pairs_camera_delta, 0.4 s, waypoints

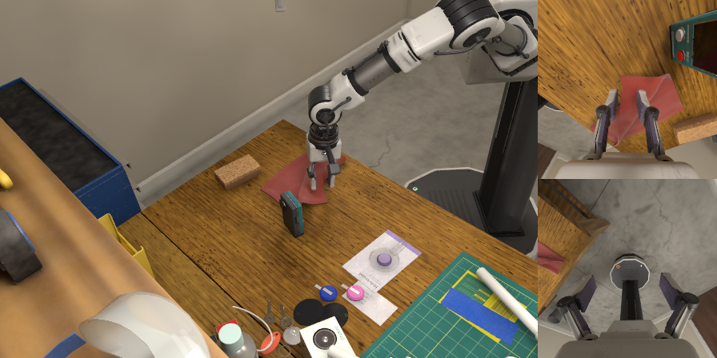R 35 -495 1435, 11 72 68, 4 -69 72, 96. L 127 6 1224, 5 73 68, -99 12 -6, 30. Camera 915, -11 -72 -68

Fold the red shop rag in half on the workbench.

R: position x=+0 y=+1 z=-1 rotation rx=+0.1 ry=-0.1 rz=+0.0 | L: position x=+4 y=+36 z=+25 rotation rx=-0.1 ry=-0.8 rz=-0.7
